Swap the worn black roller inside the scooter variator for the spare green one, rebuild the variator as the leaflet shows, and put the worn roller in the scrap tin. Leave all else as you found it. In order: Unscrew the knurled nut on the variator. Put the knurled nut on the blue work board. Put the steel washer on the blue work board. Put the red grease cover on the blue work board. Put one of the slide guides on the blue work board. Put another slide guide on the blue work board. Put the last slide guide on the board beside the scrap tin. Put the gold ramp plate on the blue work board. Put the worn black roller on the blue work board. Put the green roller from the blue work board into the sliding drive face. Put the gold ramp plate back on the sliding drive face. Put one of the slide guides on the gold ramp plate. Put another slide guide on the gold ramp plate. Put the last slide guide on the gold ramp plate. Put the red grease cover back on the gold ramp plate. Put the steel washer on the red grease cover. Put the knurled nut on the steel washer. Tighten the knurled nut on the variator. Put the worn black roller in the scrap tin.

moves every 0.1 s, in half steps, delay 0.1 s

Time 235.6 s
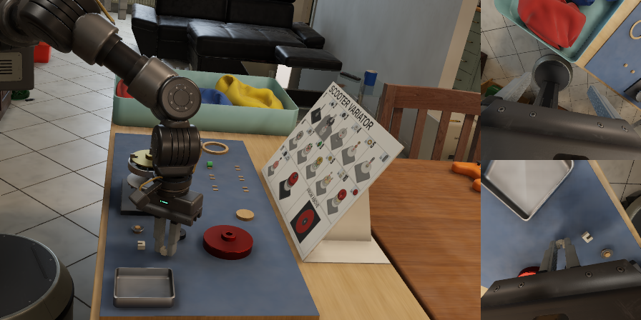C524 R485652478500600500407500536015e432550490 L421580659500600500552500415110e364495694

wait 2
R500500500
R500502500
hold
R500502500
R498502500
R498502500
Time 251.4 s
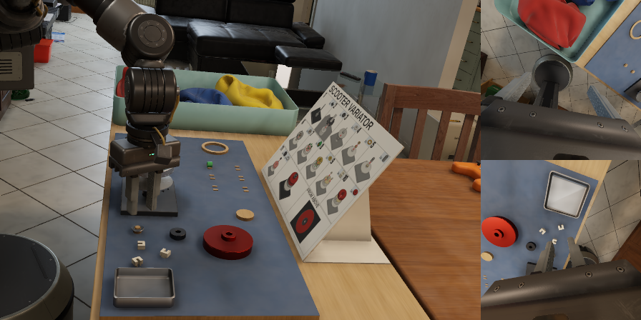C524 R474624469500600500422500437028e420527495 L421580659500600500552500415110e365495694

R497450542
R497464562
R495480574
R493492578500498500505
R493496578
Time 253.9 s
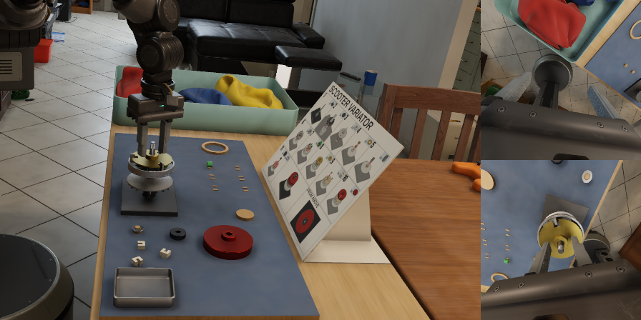C524 R469627532500600500423500437040e426520504 L421580659500600500552500415110e364495694

R500502500
hold
R500500500
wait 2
R500504500500500500496
R500506500
R500504500500500500496
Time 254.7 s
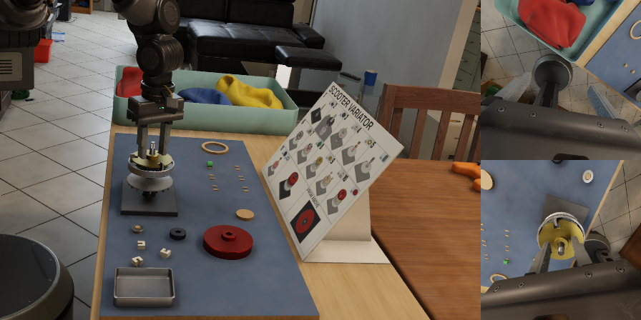C524 R469628532500600500423500437036e427521503 L421580659500600500552500415110e364495694

hold
R500500500500500500496
hold
R500500500500500500496
hold
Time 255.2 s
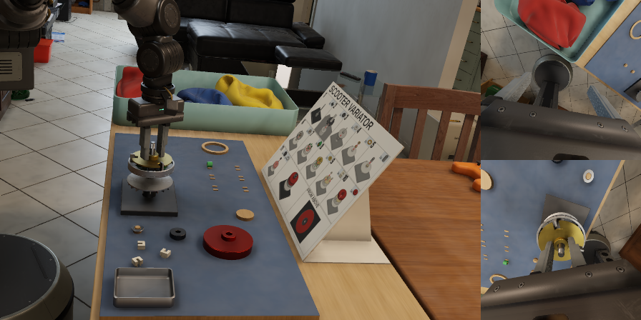C524 R470628532500600500423500437028e428522503 L421580659500600500552500415110e364495694

R498500500500500500496
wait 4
R500496500
R500494500
R500490502
R498488502
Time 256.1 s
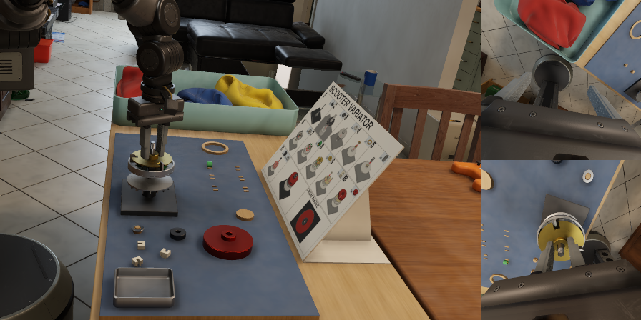C524 R469628531500600500423500437026e427521503 L421580659500600500552500415110e364495694

R498488502
R500488502
R500488502
R500488502
R498488502
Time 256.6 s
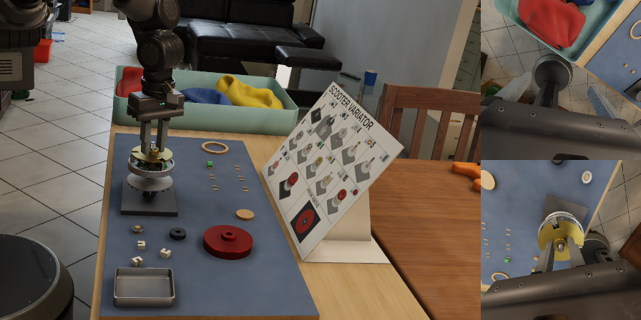C524 R469625532500600500423500437026e426519504 L421580659500600500552500415110e364495694

R498488502
R500486502
R500486500500500498506
R500486500
R500488500500500500500
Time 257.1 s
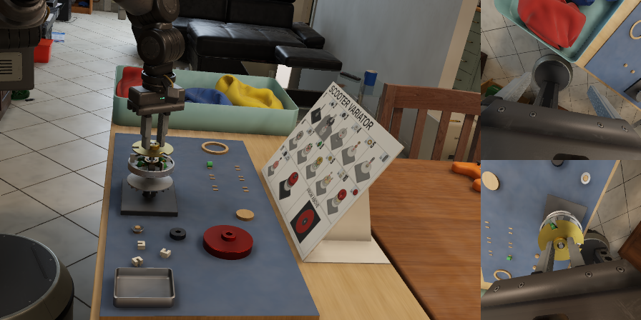C524 R469622532500600500423500437026e424518504 L421580659500600500552500415110e364495694

R500488500
R498488498
R500486498
R500486500
R500486500
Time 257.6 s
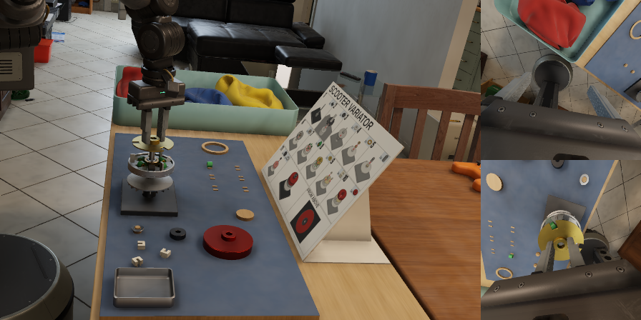C524 R469619532500600500423500437026e422516505 L421580659500600500552500415110e364495694

R498488500
R500490500
R500490502
R500490500
R498492500
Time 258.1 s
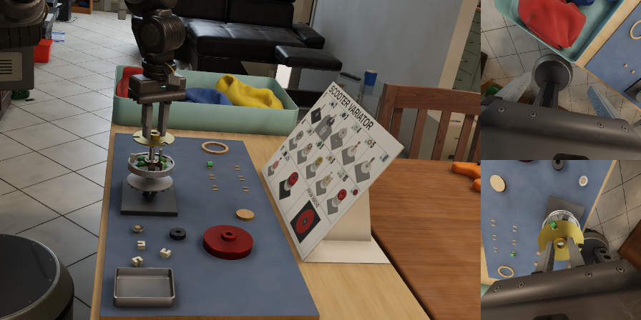C524 R469616532500600500423500437025e421514506 L421580659500600500552500415110e364495694

hold
hold
hold
R514500500
R528498498
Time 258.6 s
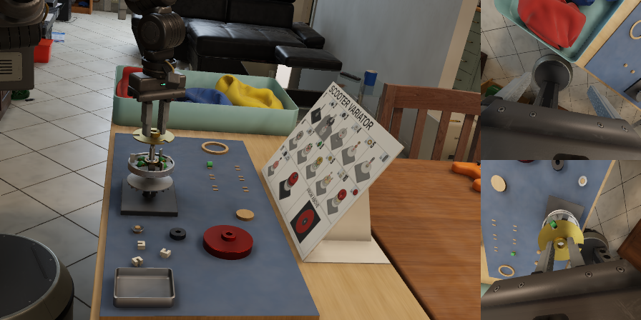C524 R470615531500600500423500437025e420514506 L421580659500600500552500415110e364495694

R538498496
R542500495e528500518
R548498495
R552496495
R556496495
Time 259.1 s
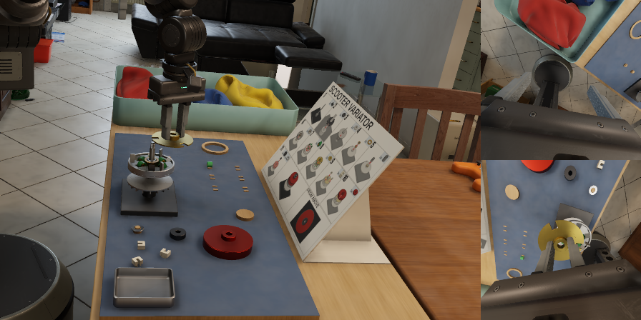C524 R481615530500600500423500437025e427514510 L421580659500600500552500415110e365495694

R562496495
R568496493
R574498491
R574498491
R574500489
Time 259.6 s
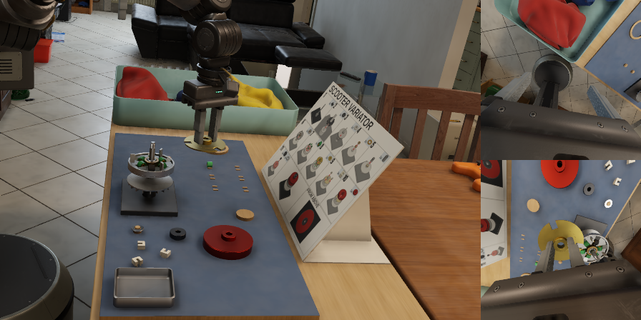C524 R499614528500600500423500437025e439517517 L421580659500600500552500415110e365495694

R574504491
R572512493
R566528493
R556542493
R540556495
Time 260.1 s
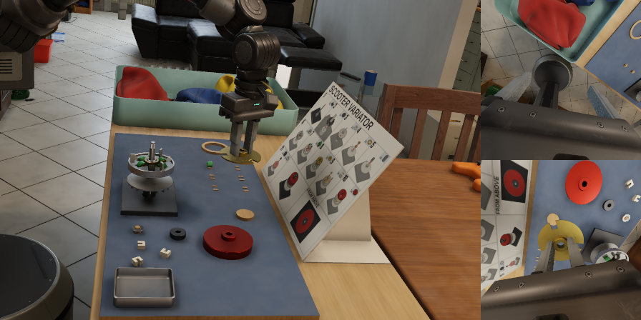C524 R518619526500600500423500437025e454525528 L421580659500600500552500415110e364495694

R524562500
R512566502
R504564504
R502560502
R502556502
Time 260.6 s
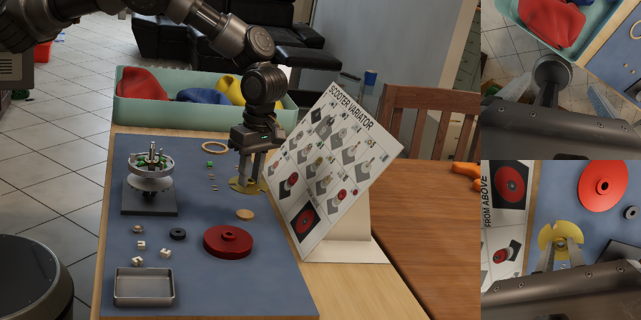C524 R523636526500600500423500437025e462537530 L421580659500600500552500415110e364495695

R504550502
R504542502
R502536500
R500530500
R500516500
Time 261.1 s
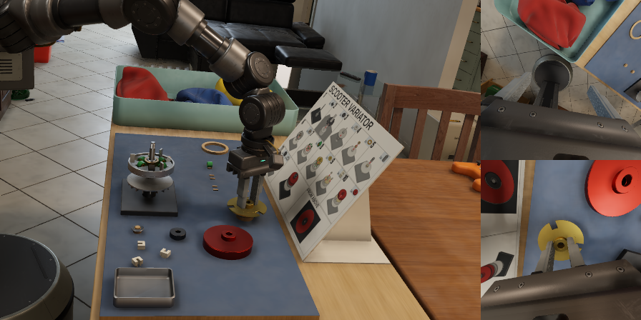C524 R524648526500600500423500437025e465546530 L421580659500600500552500415110e364495695

R500504502
R500498502
hold
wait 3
R498500500
R498502500
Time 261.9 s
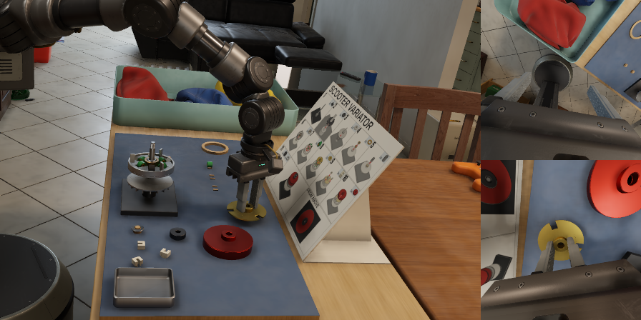C524 R524650526500600500423500437025e466547530 L421580659500600500552500415110e365495694

R498504500
hold
R498502500
R498502500
R498504500
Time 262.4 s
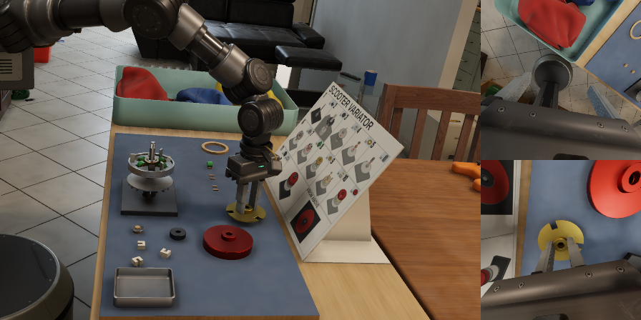C524 R524651526500600500423500437025e466548530 L421580659500600500552500415110e365495694

hold
R500502500
R500502500
R500504500
R500500500
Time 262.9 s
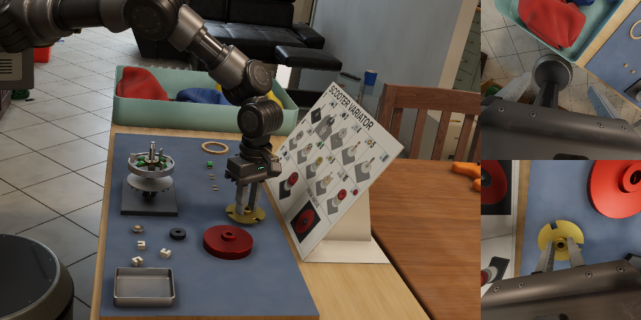C524 R524652526500600500423500437026e466548530 L421580659500600500552500415110e365495694

hold
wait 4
R500500500500500500514
hold
hold
hold
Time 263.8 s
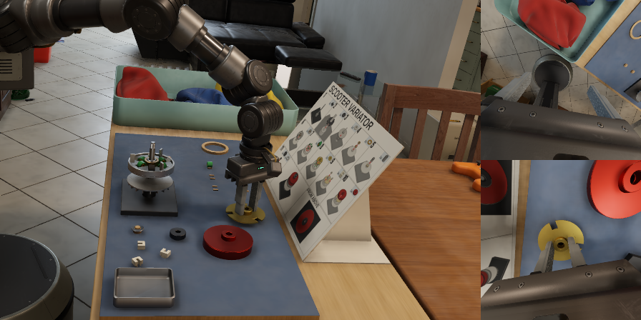C524 R524652526500600500423500437035e466548530 L421580659500600500552500415110e365495695

hold
hold
R500486500
R498470500
R498460502
R498454502
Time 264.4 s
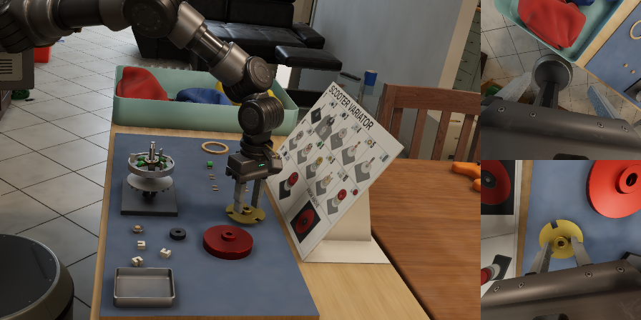C524 R524649526500600500423500437039e465546529 L421580659500600500552500415110e365495694

R498448500
R496444500500502500500
R496440500500508500500
R496436500500512502503
R492434498500514502500
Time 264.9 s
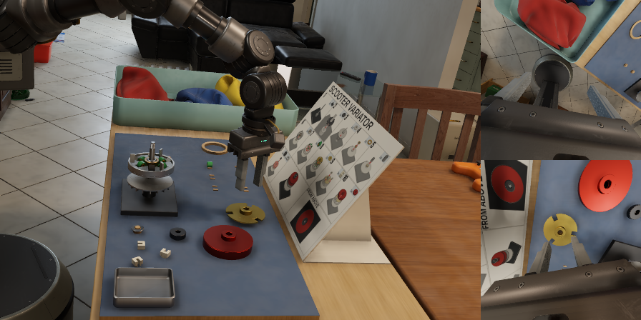C524 R523635526501600500421501438039e462537529 L421580659500600500552500415110e365495694

R484436498500514500496
R464442498500514500496
R446452497500514500500
R434468497500514500496
R428482495500514502500
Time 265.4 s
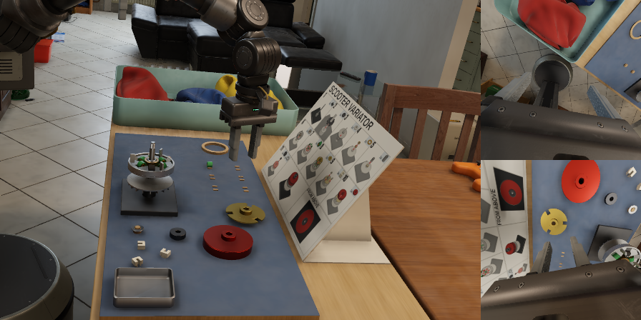C524 R516619525501600501414501449039e453526525 L421580659500600500552500415110e365495694

R424488497500514502500
R422490499500514502496
R422490497500514502500
R424492495500514502496
R426492497500514502500
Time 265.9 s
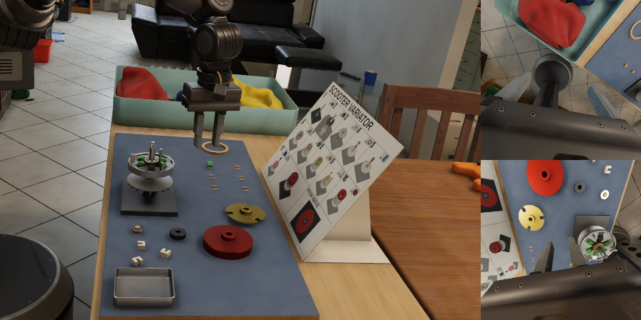C524 R496615525501600501408501461029e437521511 L421580659500600500552500415110e365495695

R428490499500514500496
R432490497500514500500
R436492497500514502496
R442504499500514502500
R452520501500514502500
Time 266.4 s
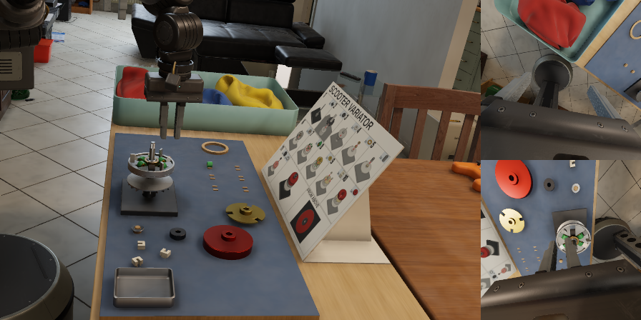C524 R477613524501600501403501474017e422520501 L421580659500600500552500415110e365495695

R470534500500512502500
R488540500500510502500
R498540502e516516496
R498534502500502500503
R498524502
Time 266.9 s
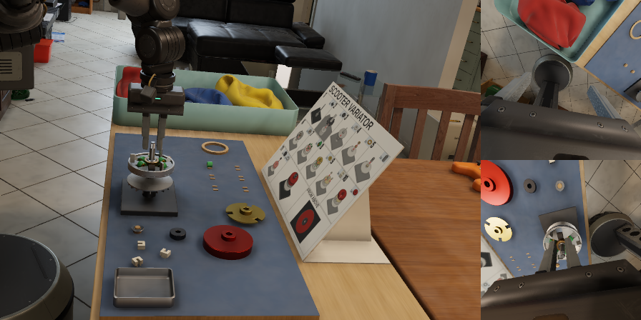C524 R470621524500600501401500484017e420524497 L421580659500600500552500415110e365495695

R500516502
R500512500500500500495
R500508500
R500506500
hold
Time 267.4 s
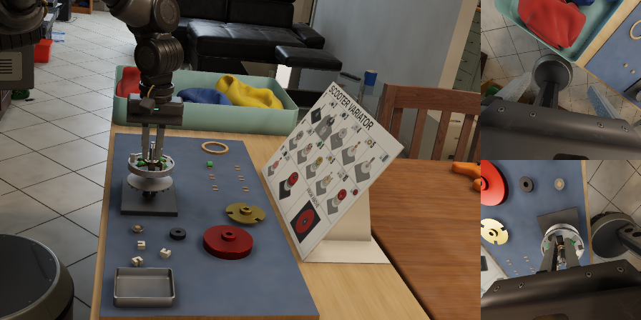C524 R470626524500600501401500484015e422526496 L421580659500600500552500415110e365495695

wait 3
R500500500
R502502498
R502506498
R500508500
R500506500
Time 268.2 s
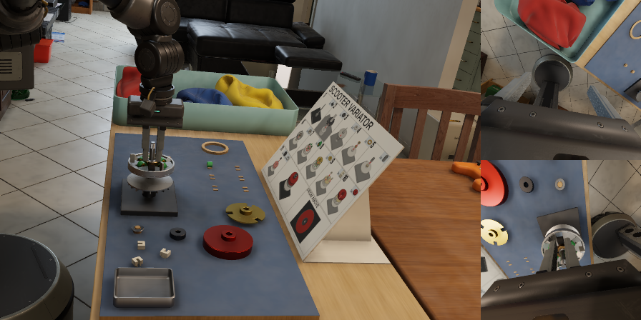C524 R470627524500600501401500484015e423527496 L421580659500600500552500415110e365495694

R500500500
hold
hold
hold
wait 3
R498498502
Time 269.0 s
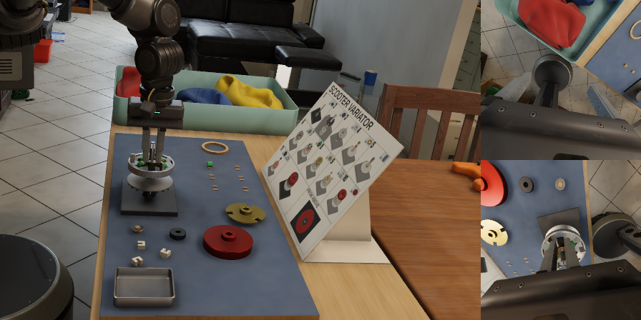C524 R470627524500600501401500484015e423528496 L421580659500600500552500415110e365495695

R496498502
hold
hold
R500502500
hold
R500504500
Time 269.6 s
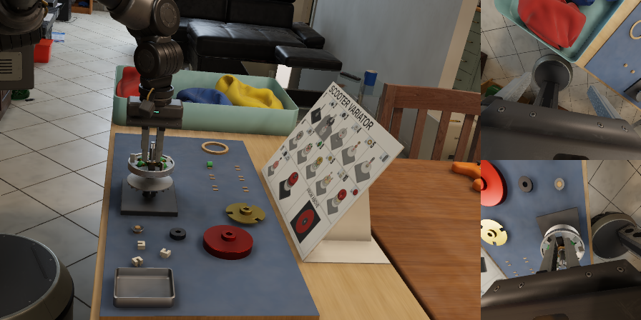C524 R470627524500600501401500484015e423527496 L421580659500600500552500415110e365495694

R500506500
R500506500
R500506500
R500506500
R500504500
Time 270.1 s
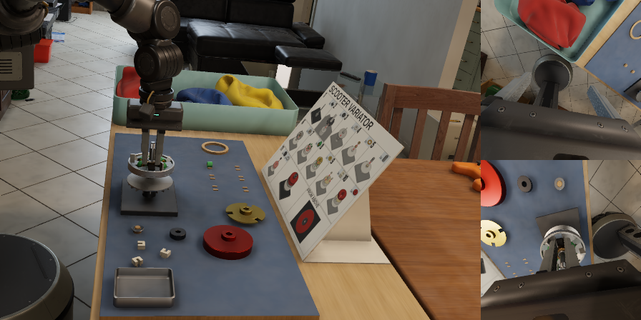C524 R470629524500600501401500484015e423528496 L421580659500600500552500415110e365495695

R500502502
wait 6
R500500500
hold
R502500500
hold
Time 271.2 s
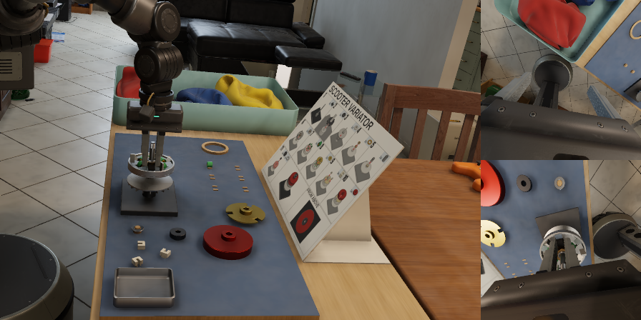C524 R470630524500600501401500484015e424529495 L421580659500600500552500415110e365495694

hold
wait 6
R500502500
hold
R500502500
R500502500
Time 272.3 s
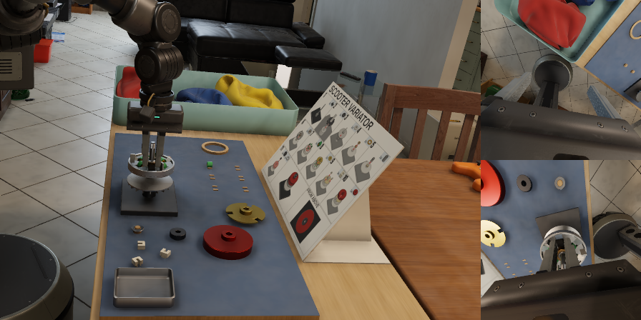C524 R470630524500600501401500484015e424529495 L421580659500600500552500415110e365495694

R500502500
R502502500
hold
R500502502
R500504500
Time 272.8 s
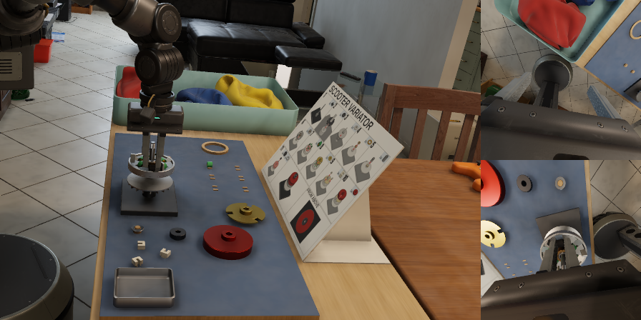C524 R470630524500600501401500484015e424530495 L421580659500600500552500415110e365495695

R500504500
R500504500
R500500500
hold
hold
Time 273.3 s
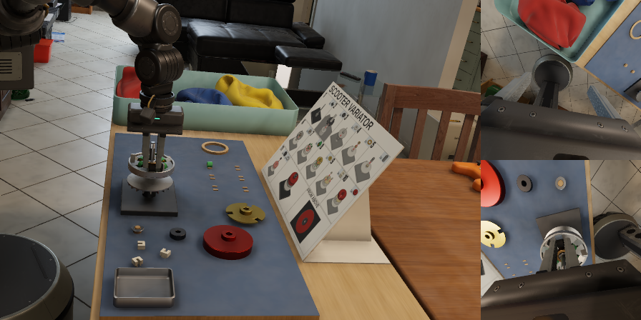C524 R470630524500600501401500484015e425530495 L421580659500600500552500415110e365495695

hold
hold
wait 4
R498500500
hold
R498502498
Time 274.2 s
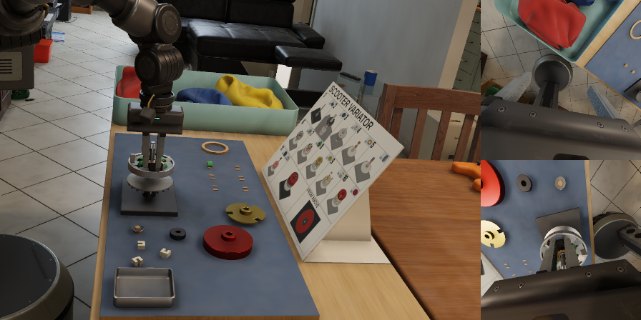C524 R470630524500600501401500484015e424530495 L421580659500600500552500415110e365495694

hold
R498500500
hold
R498498502
R498496502
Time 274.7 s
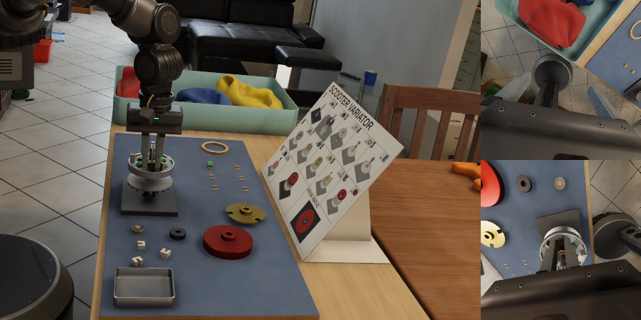C524 R470630524500600501401500484015e424530495 L421580659500600500552500415110e365495695

hold
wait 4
R502498500
hold
hold
R502500500
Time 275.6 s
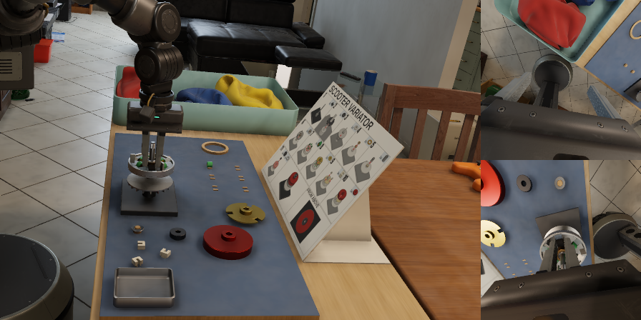C524 R470630524500600501401500484015e424529495 L421580659500600500552500415110e365495694

hold
hold
R500500502
R500502502
hold
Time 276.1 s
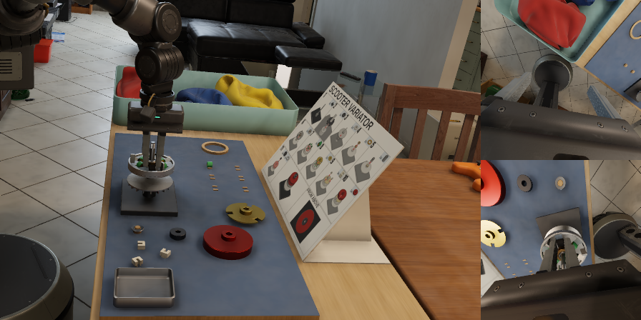C524 R470630524500600501401500484015e424529496 L421580659500600500552500415110e365495694

R498504500
hold
R500502500
R500504500
hold
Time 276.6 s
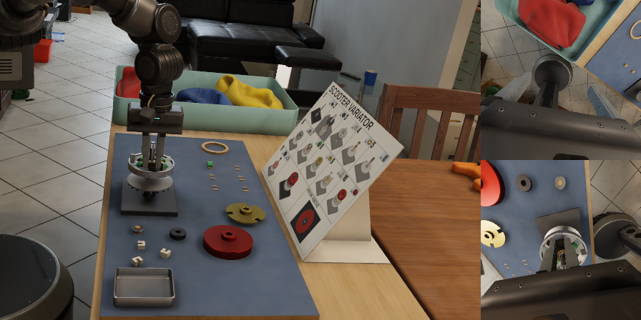C524 R470630524500600501401500484015e424530495 L421580659500600500552500415110e365495695

R500500500
hold
hold
hold
hold
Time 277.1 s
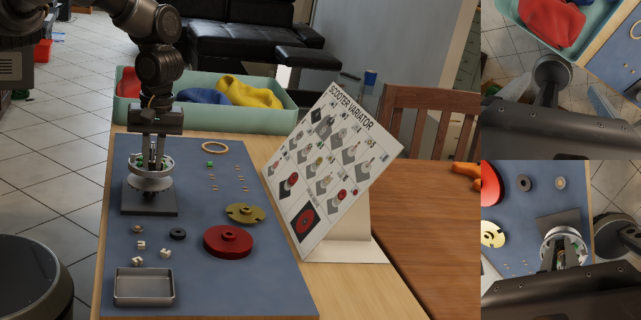C524 R470631524500600501401500484015e425530495 L421580659500600500552500415110e365495695

hold
hold
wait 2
R498498500
hold
R500498498
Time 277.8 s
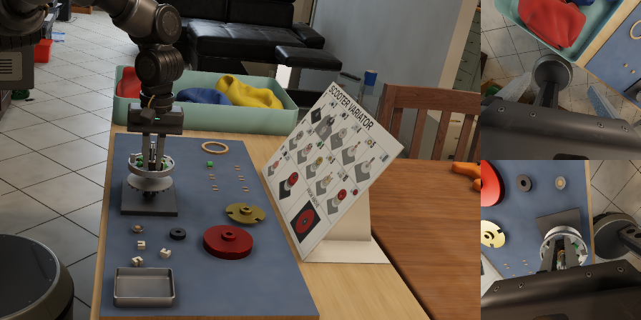C524 R470631524500600501401500484015e424530495 L421580659500600500552500415110e365495694

hold
R500500500
hold
R500502500
hold
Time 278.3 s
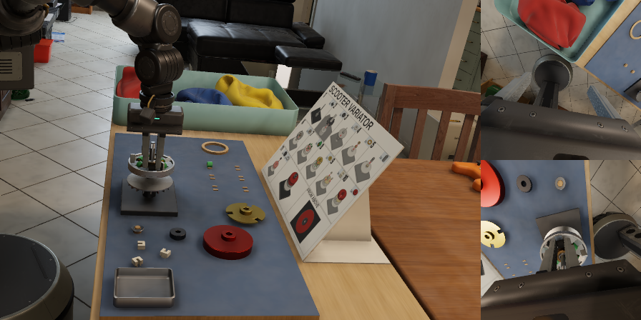C524 R470630524500600501401500484015e424530495 L421580659500600500552500415110e365495694

hold
hold
R498502502
hold
R500502500
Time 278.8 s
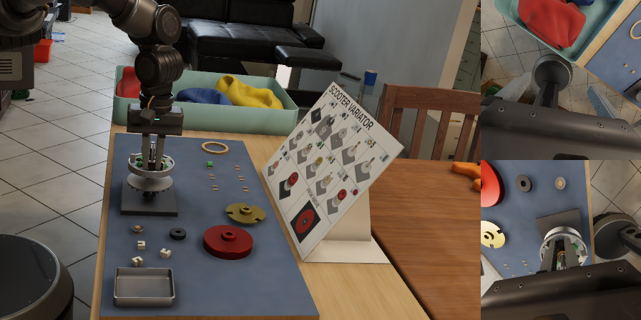C524 R470631524500600501401500484015e425530495 L421580659500600500552500415110e365495694

hold
hold
R500500500
hold
hold
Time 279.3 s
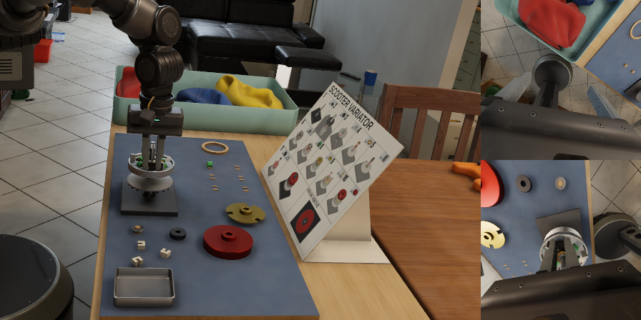C524 R470631524500600501401500484015e425530495 L421580659500600500552500415110e365495695

R500500500500500500497
hold
hold
R500500500500500500497
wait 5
R500496500
R500494500
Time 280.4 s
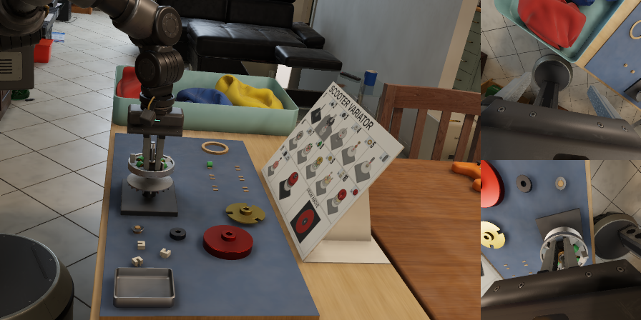C524 R470631524500600501401500484012e425530495 L421580659500600500552500415110e365495694

R500492502
R500492502
R498492500
R498492500
R498492500
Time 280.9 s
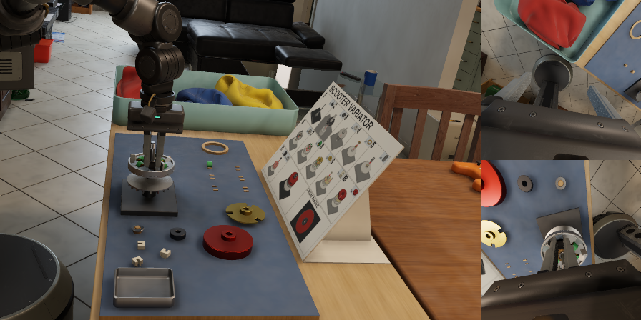C524 R470630524500600501401500484012e424529495 L421580659500600500552500415110e365495694

R500490500
R500490500
R500492500
R500492500
R500492500
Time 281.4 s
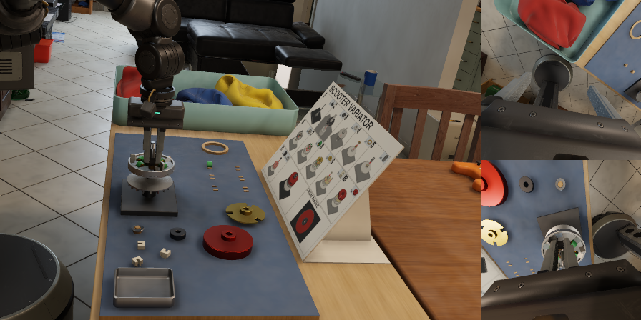C524 R470627524500600501401500484012e423528496 L421580659500600500552500415110e365495694

R500492500
R500492502
R500492502
R498492500
R498492500
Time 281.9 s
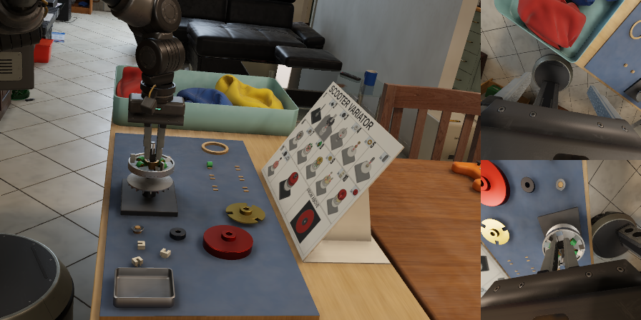C524 R470625524500600501401500484012e422527496 L421580659500600500552500415110e365495694

R500494500
R500496500
hold
hold
R502498502
R510490504
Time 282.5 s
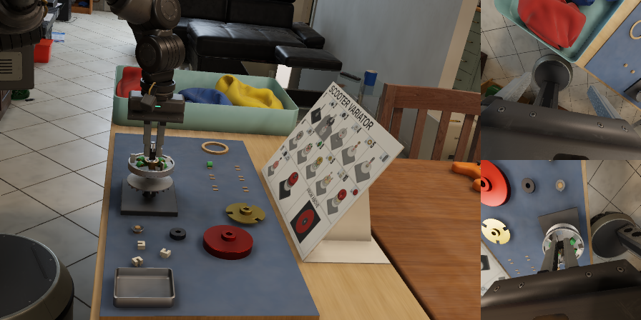C524 R470624524500600501401500484012e422526496 L421580659500600500552500415110e365495694

R518480506
R524474508
R530468510
R536468516
R542472523
